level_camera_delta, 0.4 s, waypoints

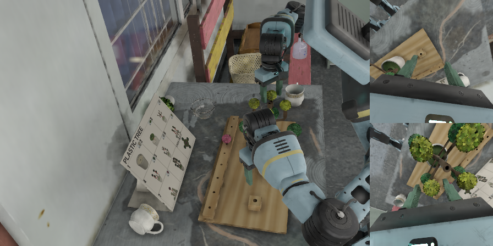R 198 814 1085, 0 100 0, -87 0 -49, 56. L 104 863 757, -1 100 0, -87 -1 -49, 68. Base. Camera 1164, -9 63 77, 99 14 0

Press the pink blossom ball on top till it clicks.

R499479501500500500500 L500500500
